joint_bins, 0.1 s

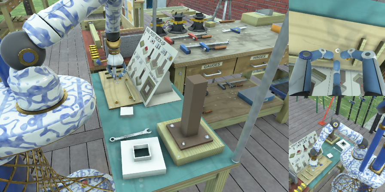R joints -21 59 38 100 -53 41 19, 370 355 804, -1 -1 -100, 36 93 -1, 20, tips 0 -18 133, 16 9 132, -16 9 133. Torso joints 579. Base. Camera 224 -611 1349, 25 78 -57, 95 -31 -2

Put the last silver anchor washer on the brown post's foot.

127 129 127 128 127 127 129 37 128 128 128 128 128 128 128 128 128 128 128 128 128
